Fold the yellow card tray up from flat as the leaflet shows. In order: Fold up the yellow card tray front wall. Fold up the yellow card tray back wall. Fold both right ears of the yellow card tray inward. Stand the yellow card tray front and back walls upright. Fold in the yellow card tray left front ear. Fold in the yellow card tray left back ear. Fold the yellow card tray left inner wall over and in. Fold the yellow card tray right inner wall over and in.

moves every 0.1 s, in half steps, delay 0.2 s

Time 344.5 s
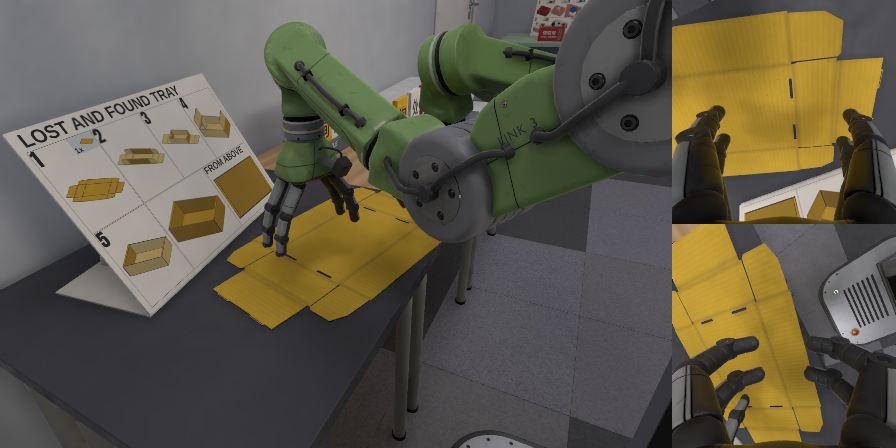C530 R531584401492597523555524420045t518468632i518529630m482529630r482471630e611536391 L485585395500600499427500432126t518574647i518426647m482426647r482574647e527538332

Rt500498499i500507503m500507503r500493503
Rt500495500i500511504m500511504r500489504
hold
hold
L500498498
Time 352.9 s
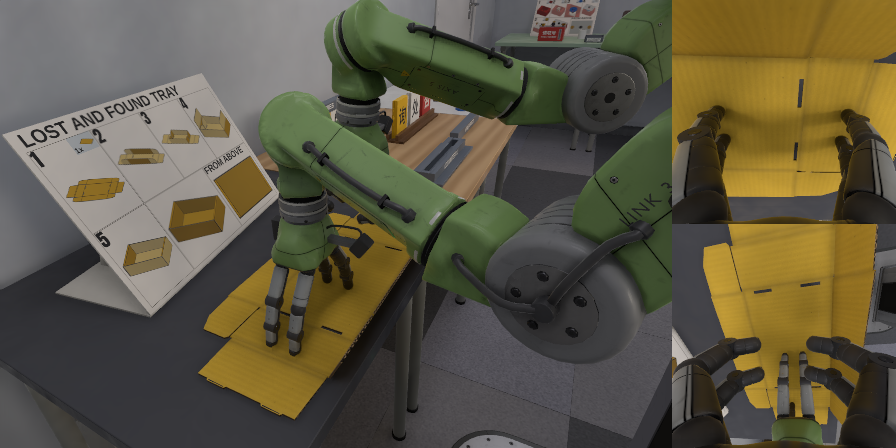C530 R499578394493600504582508444044t518470631i518530630m482530631r482470631e577534390 L486599362499600499452499412126t518572647i518426647m482426646r482573648e540548309

R408528553492510488500
R431546539492508490500 Lt501495502i500509503m500503502
R465560520493506495500 Lr500499500
R493552505496504497500 Lt500496502
R502528498 Lt500496501i500509502
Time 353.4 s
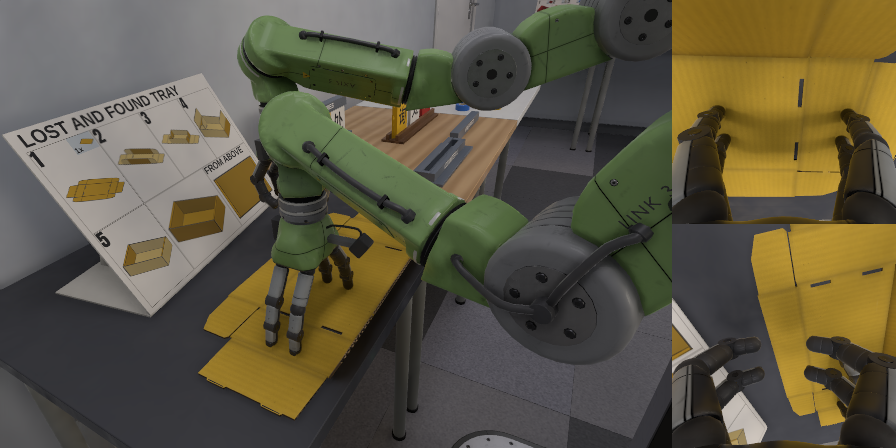C530 R475584409506600494577492437044t518470631i518530630m482530631r482470631e547527398 L486599362500600499452499412126t518572647i518426647m482427647r482573648e540548309

Lr500499500
Lt501497501
Lm500502501r500499500
Lt501497501i500507503
Lm500502500
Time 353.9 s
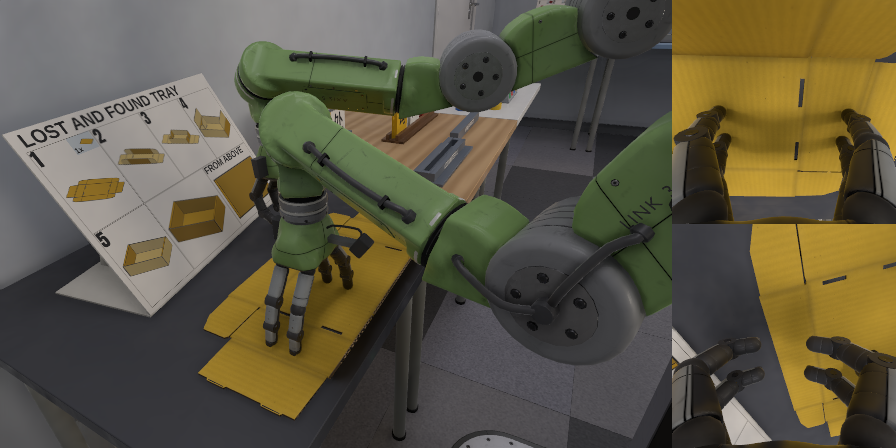C530 R475591410507599492576490436044t518470631i518530630m482530631r482470631e545528399 L486599362499600500452499412126t518572647i518427647m482427647r482573647e540549309

R500502500 Lt500498501
hold
Li500506502m500501500
Lt500498500r500499500
Lt500499500i500505502
R500504498 L503518496
R500518498 L502520498m500501501
R498532500 L502524500495498503500i500505502m500500501
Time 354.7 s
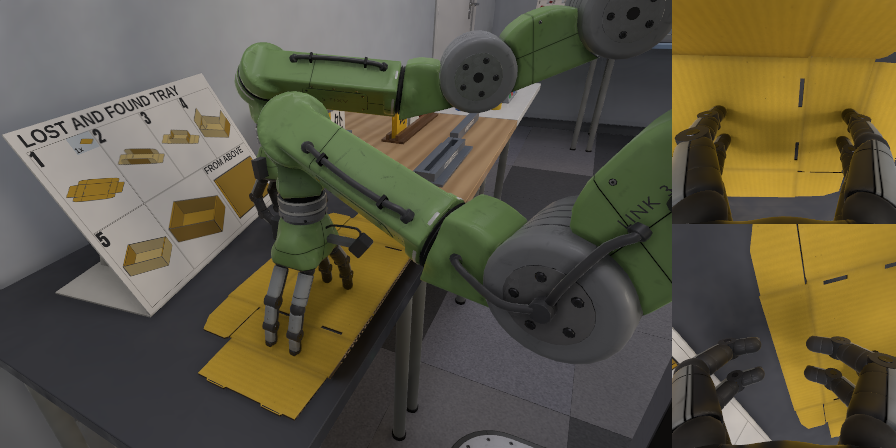C530 R475591410507599492576490436044t518470631i518530630m482530631r482470631e545528399 L486599362500600500452500412126t518573647i518427647m482427646r482574646e540548309

R496540499 L502532498493498505500t500499501i500504502r500499501
R496542501 L502540498491498504500
R498534502 Li500503502
R498524502
R500516502 L503542496t500499500m500499499r500498501
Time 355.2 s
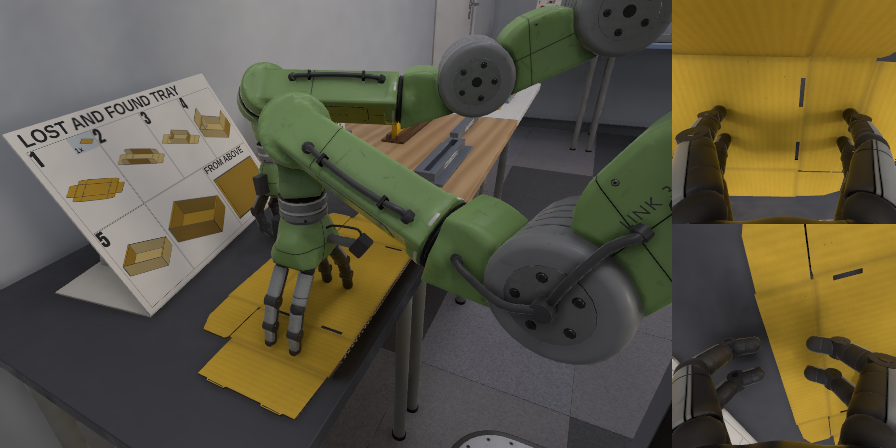C530 R474599409507599492576490436044t518470631i518530630m482530631r482470631e544530399 L486599363500600500452500412126t519574647i518428647m482427647r482574646e539548310

R502512502 Li500502501
R502508502 Lm500498499
Lt499499501i500501501
hold
Lt499498501m500498499r500497501
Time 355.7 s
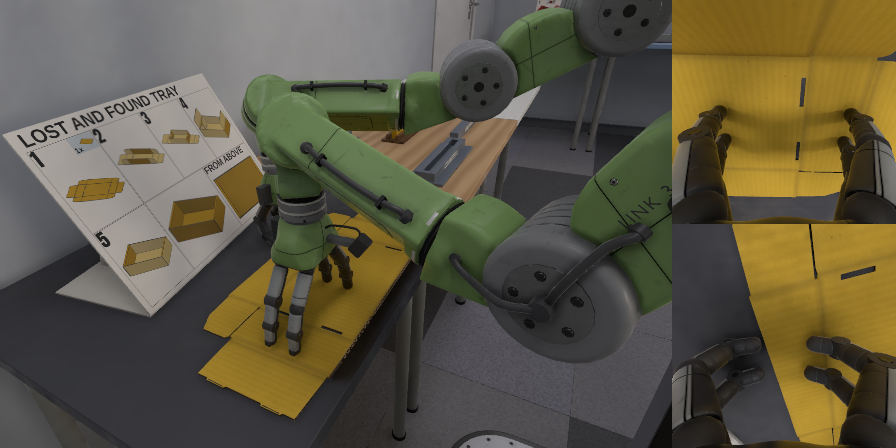C530 R475602409506600493576490436044t518470631i518530630m482530631r482470630e545532399 L486599363500600500452500412126t519574646i518428647m482427647r482575646e539548310

R500504502 Li500500501
R502502500 Lt499498501i500499500
R506500499 Lm500498500r500497502
R506500499 Lt498497502
R507504497 Lt498497501r500496502
R506504499t500503499 Li500500499
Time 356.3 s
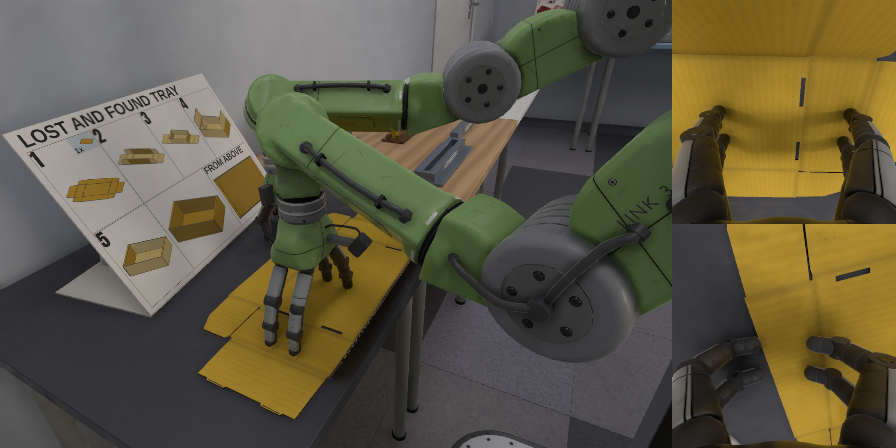C530 R476602408506600493576490436045t518469631i518530630m482530631r482470630e546532399 L486599363500600500452500412126t519574647i518427647m482426646r482575646e539548310

R506506499 Li500500499
Rt500506498 L505540497
R504506499t500508497 Lm500501500
R504502499501502494500t500509497 Li500500501r500496501
R504498499506502491500t500510497
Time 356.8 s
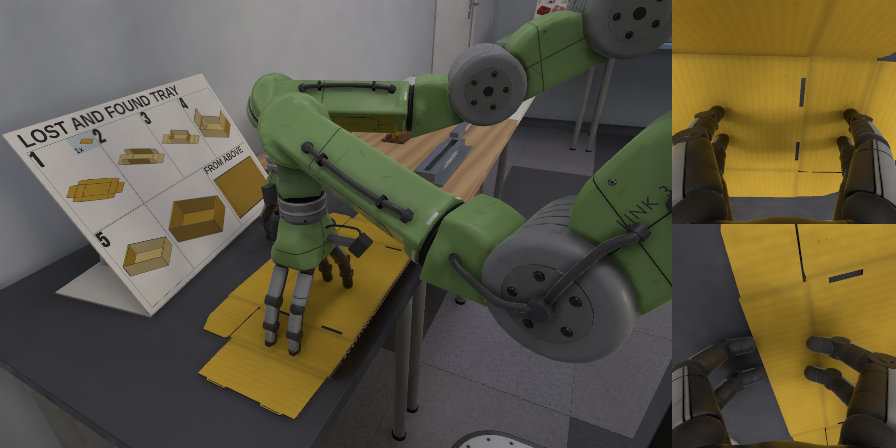C530 R477602407506600493577491437049t518465632i518530630m482530631r482470630e548533398 L486599363499600499452499412126t519574646i518426646m482424646r482575647e539549310

R502498498511502484500t500511496
R502500498517502475500t500512496 Lt498496502m500502501
R501498496518502471500t501513495 Li500501502
R501496496520504471500t501514495
R501498496520504471500t501515494 Lm500503501r500496502
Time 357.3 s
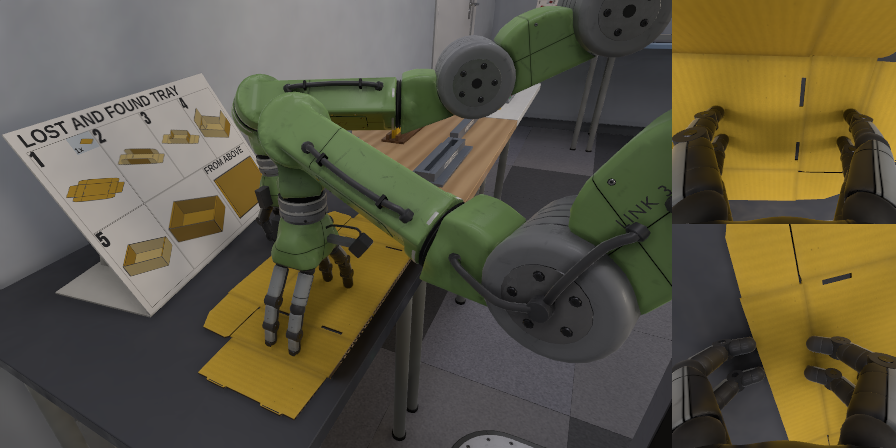C530 R478601407517599501575487435050t518465632i518530630m482530631r482470630e542529397 L486600363500600499452499412126t518574646i518425646m482424646r482574646e539549310

R503498496518502473500t500515494
R506498499512488482500 Li500502501r500496502
R507498504506474491500t499504499 Lm500504502
R509500508501466494500t500493504
R510502510499466496500t500491505 Li500503501
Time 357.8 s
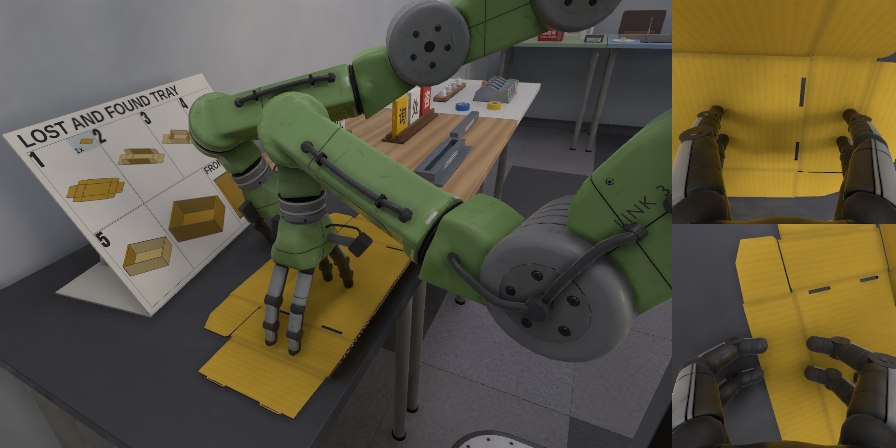C530 R478599407539591517573481435035t519479626i518530630m482530631r482469631e526518393 L486599363500600499452499412126t518574647i518425647m482425646r482574647e539548310

R510504510499466496500t500493503r500506499 Lm500505502
R511504508499464494500r500508499
R513506507500462492500r500511499 Li500504501
R513508505500466492500r500514498 Lm500505502
R512510502499478494500r500517497 Lm500506502
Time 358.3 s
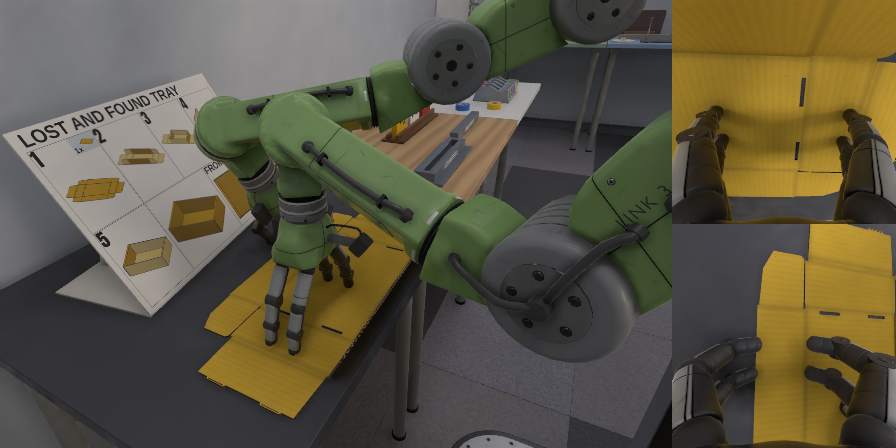C530 R480598409534589529589478460043t519471631i518530630m482530631r482461632e532524390 L486599363500600499452499412126t518574647i518425646m482425646r482574647e539548310

Rr500520496 Lr500495501
R510512500r500523495 Lt499496501i500505502
Rr500525494
R508512500497498495500r500527493 Lm500506503
R504512501490506500500r500529491 Li500505503m500507503
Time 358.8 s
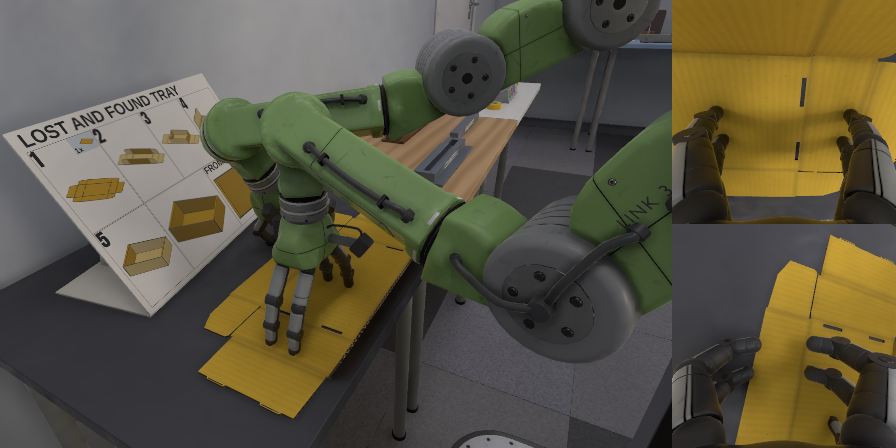C530 R481598410531589534594477474044t519470631i518530630m482530631r482458633e536527389 L486600363499600499452499412126t518575647i518425646m482425646r482574646e540549310

R500512500485516505500r500530490 Lt499496502r500495502
R494510501480526510500r500530489 Li500506503
R490506500475532515500r500528488
R488506500474534519500r500525489 Lm500508503
R486506499475536524500r500520490 Lt499495502r500495503
